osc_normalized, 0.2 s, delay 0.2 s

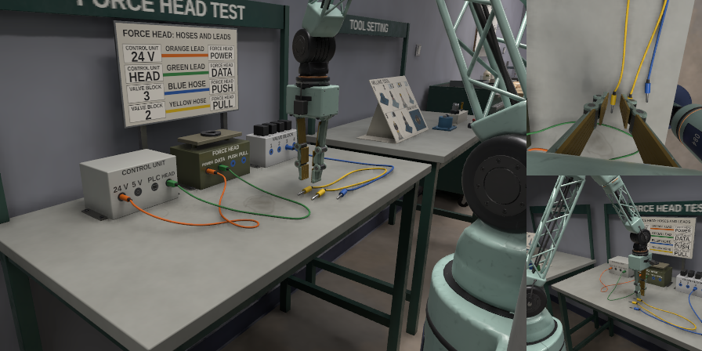R 563 -241 909, 0 0 -100, -100 6 0, 30. Camera -18 689 1234, 60 -74 -29, -78 -63 0

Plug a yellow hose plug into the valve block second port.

[0.002, 0.001, -0.075, 0.000, 0.000, 0.007, 0.75]
